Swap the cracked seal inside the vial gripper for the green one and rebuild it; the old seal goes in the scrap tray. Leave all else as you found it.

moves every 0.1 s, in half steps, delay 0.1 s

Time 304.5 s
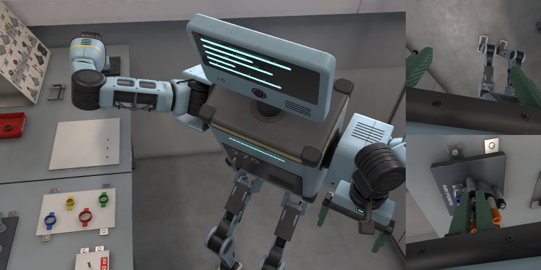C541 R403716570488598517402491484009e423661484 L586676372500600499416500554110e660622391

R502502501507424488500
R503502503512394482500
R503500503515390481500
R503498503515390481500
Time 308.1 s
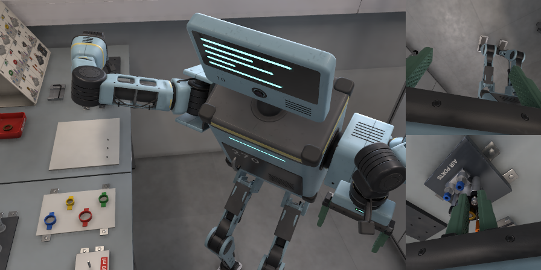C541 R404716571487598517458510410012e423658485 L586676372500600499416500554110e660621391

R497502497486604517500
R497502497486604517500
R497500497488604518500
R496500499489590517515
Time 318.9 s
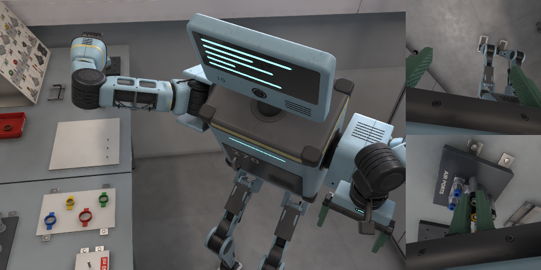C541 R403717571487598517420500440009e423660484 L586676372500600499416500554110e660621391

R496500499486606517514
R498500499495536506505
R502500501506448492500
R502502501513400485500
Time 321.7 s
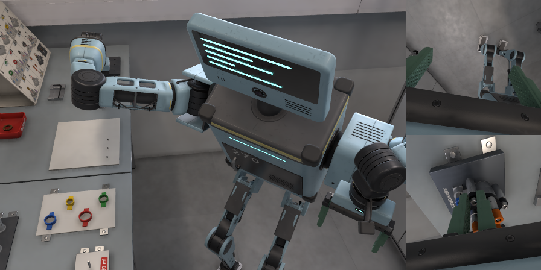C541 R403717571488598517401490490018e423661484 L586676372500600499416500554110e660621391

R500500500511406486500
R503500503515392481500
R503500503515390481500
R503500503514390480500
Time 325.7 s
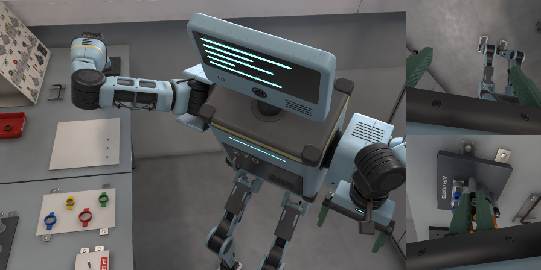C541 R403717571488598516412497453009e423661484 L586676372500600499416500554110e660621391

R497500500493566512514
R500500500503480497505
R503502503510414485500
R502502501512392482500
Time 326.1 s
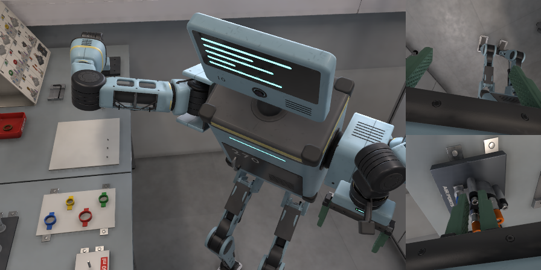C541 R403717571488598517405493470014e423661484 L586676372500600499416500554110e660621391

R503500503514390483500
R503498503514388483500
R503498503513410485486
R502500501501490498500
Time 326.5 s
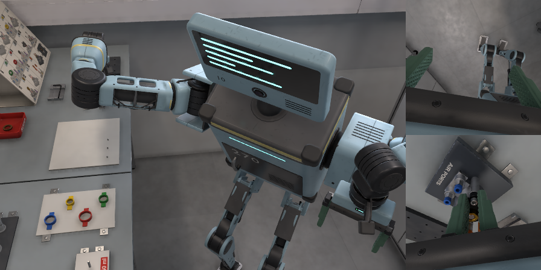C541 R404717571487598516457509410010e423660485 L586676372500600499416500554110e660621391

R498500499491570511500
R497502497486604517500
R497502497486610520500
R496500499486610520500
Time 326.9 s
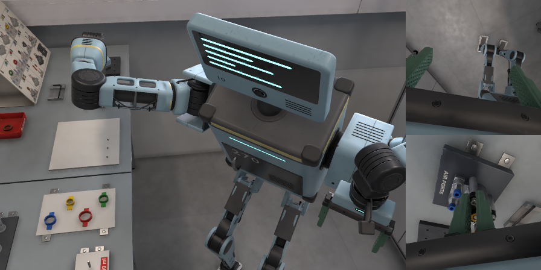C541 R403717571487598517420500440009e423661484 L586676372500600499416500554110e660621391

R496500499486606517514
R498500499495536506505
R502500501506448492500
R502502501513400485500
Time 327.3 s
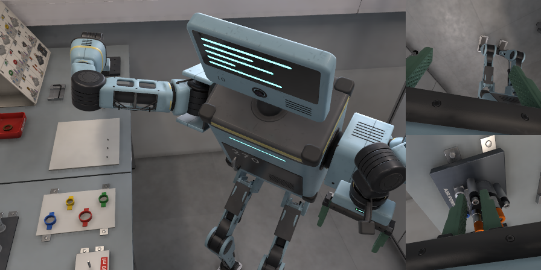C541 R403717571487598517402491481014e423662484 L586676372500600499416500554110e660621391

R503502503514390480500
R503500503514390480500
R502498504514390483500
R502498501508440491486
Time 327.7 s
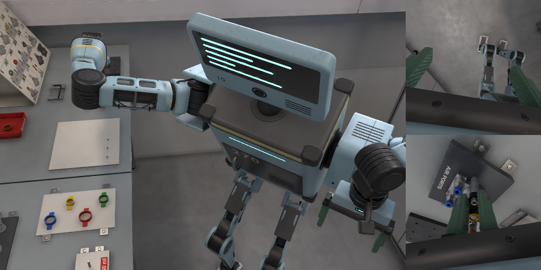C541 R404717571488598517448508415014e423661485 L586676372500600499416500554110e660621391

R500500500496526505500
R497502497489588514500
R497502497486608517500
R497500497486610520500
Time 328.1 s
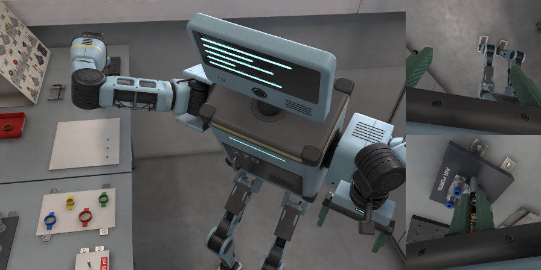C541 R404717571488598516428503431009e423660485 L586676372500600499416500554110e660621391

R496500499486610520500
R496500499489584514514
R500500500500502500505
R504500501509424489500
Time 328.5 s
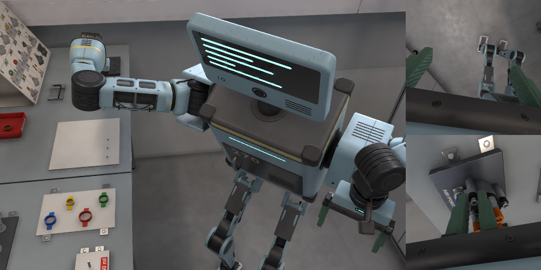C541 R403717571488598517401490489020e423662484 L586676372500600499416500554110e660621391

R502502501514392483500
R503500503515390481500
R503500503514390480500e502488504
R502498504511400483486
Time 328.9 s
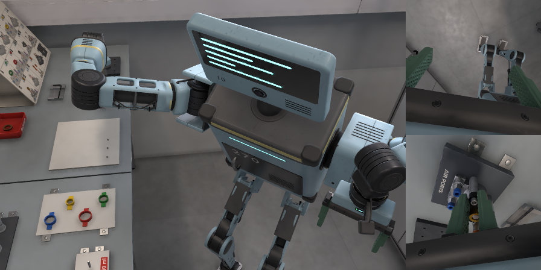C541 R404717571487598517437505422014e423661484 L586676372500600499416500554110e660621391

R500500503504472495500
R498500499494558511500
R498500496488602518500
R497500497485610519500
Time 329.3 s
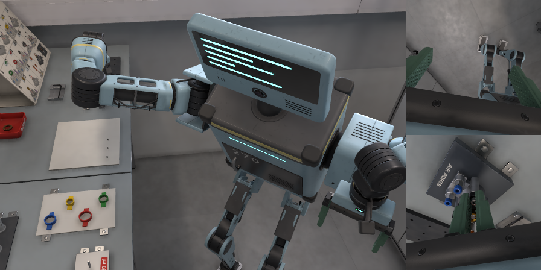C541 R404717571487598517437505422008e423660485 L586676372500600499416500554110e661621391

R497500497485610519500
R496500499485610519514
R498500499492554509505
R500500500505464494500
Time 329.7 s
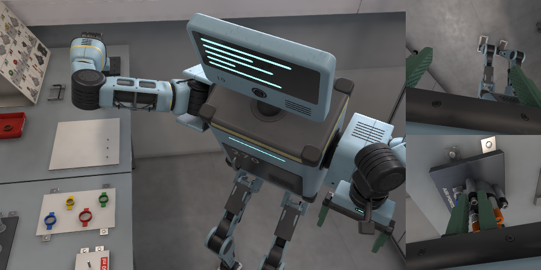C541 R403717571488598516401489489020e423661484 L586676372500600499416500554110e660621391

R500500500513406485500
R503502503514392483500
R503500503514390483500
R503498503515390481500
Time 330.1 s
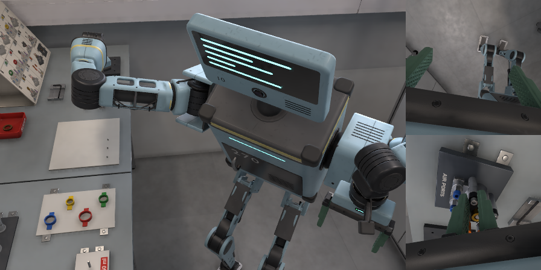C541 R403717571487598516428502431014e423660484 L586676372500600499416500554110e660621391

R503498503511424486487
R500500500499508502500
R498502499489578514500
R497502497486606517500
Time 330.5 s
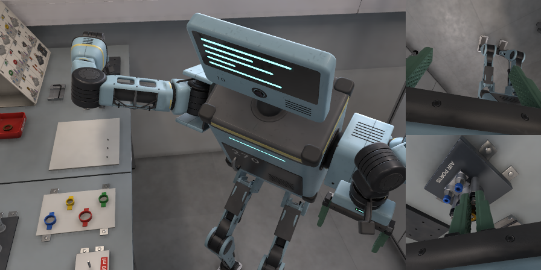C541 R404717571487598516447507415008e423659485 L586676372500600499416500554110e660621391

R497502497486612517500
R496502499485612519500
R496502499488596518514
R499502502497518503506
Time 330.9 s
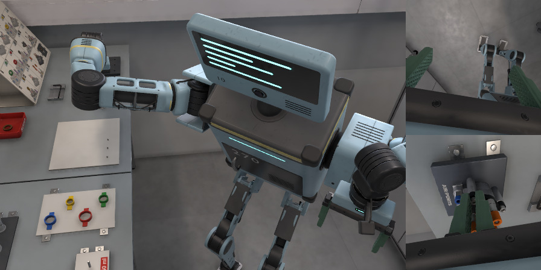C541 R403717570488598516402491481010e423661484 L586676372500600499416500554110e660621391

R502502501509436489500
R502502501514396483500
R503500503512388482500
R505498504514390480500
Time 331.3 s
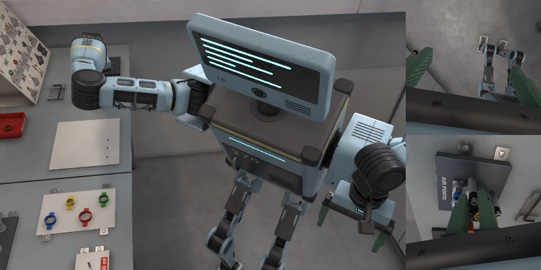C541 R403717571487598517420500440014e423661484 L586676372500600499416500554110e660621391

R502498504514392483486
R500500500506454492500
R498502499495544506500
R498502496487596515500
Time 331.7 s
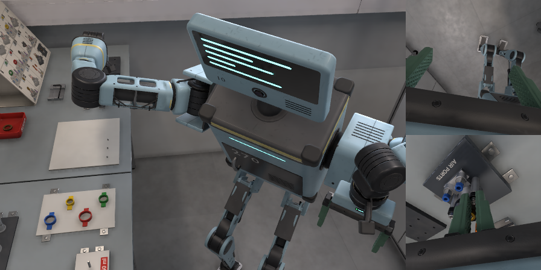C541 R404717571487598516457510410009e423660485 L586676372500600499416500554110e660621391

R497502497486610520500
R497500497486612520500
R497500497485610519500
R497500497490568512515
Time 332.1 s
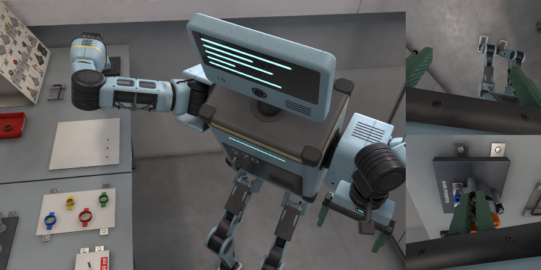C541 R403717571488598517405493470009e423661484 L586676372500600499416500554110e660621391

R500500500501482498505
R503500503511416486500
R502500501514392483500
R502502501514388480500
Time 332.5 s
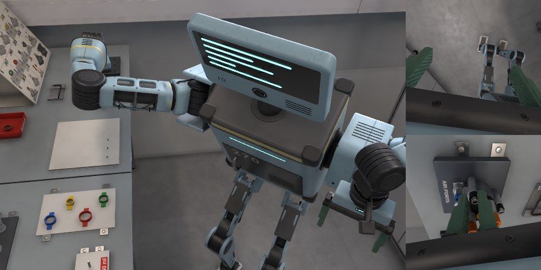C541 R403717571488598517413497451014e423661484 L586676372500600499416500554110e660621391

R502500504515388481500
R502498504511410486486
R502498501501488498500
R498500499492566509500
